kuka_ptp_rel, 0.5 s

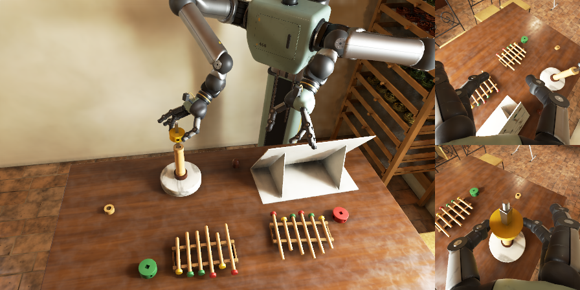R joints 113 11 -124 104 -68 -39 -81, 674 -82 268, 81 -13 -57, -12 -99 6, 51, tips 0 -37 144, 23 79 145, 0 31 146, -23 86 142. L joints 128 65 -109 127 -66 -17 -125, 593 280 402, 74 -7 -67, -9 -100 0, 66, tips 0 43 145, 23 -103 129, 0 -41 147, -23 -102 129. Torso joints 731. Base. Camera 1317 548 1036, -60 -42 -68, -59 81 2

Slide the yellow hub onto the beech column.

R: PTP_REL {A1 -4.82, A2 -1.47, A3 -2.52, A4 -2.37, A5 2.50, A6 -3.89, A7 -0.03}
R: GRIP(35.6)
L: GRIP(66.0)
